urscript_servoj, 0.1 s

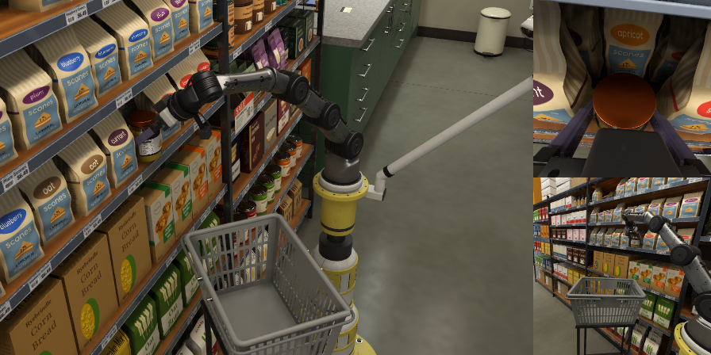R joints 22 41 -1 38 -45 82 66, 501 -386 1211, 0 -75 -66, -100 0 0, 80. Camera 1613 337 1899, -80 -29 -53, -35 94 1
servoj([0.3895, 0.7222, -0.0189, 0.6619, -0.7825, 1.4243, 1.1544])
rq_move(0)

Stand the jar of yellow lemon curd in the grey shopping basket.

rq_move(128)
